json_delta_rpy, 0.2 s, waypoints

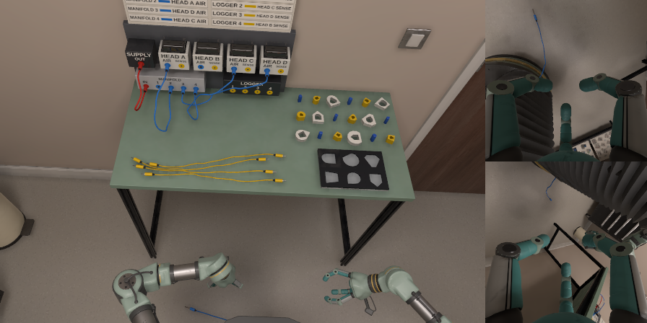R 391 -245 664, 0 77 -64, 1 64 77, 59, tips 0 -38 147, 33 19 147, -32 19 147. L 444 122 566, 12 -14 -98, 99 0 12, 45, tips 0 30 133, 26 -15 132, -26 -15 132. Base. Camera 46 122 2035, 53 -3 -85, 3 -100 5

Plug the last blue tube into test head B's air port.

{"right": {"position": {"x": 0.0, "y": -0.1, "z": -0.3}, "thumb": {"thumb_x": 0.0, "thumb_y": -0.1, "thumb_z": 0.0}, "index": {"index_x": -0.6, "index_y": -0.4, "index_z": -0.1}, "middle": {"middle_x": -0.1, "middle_y": 0.0, "middle_z": -0.1}}, "left": {"position": {"x": -7.1, "y": 23.0, "z": -60.5}, "rotation": {"roll": -3.2, "pitch": -2.8, "yaw": -0.2}, "grip": 0.32, "thumb": {"thumb_x": 0.0, "thumb_y": 0.0, "thumb_z": -0.1}, "index": {"index_x": -0.5, "index_y": 0.4, "index_z": 0.3}, "middle": {"middle_x": 0.0, "middle_y": 0.6, "middle_z": 0.3}}, "base": {"forward": -0.1, "left": 0.2, "turn_left": 0.0}}
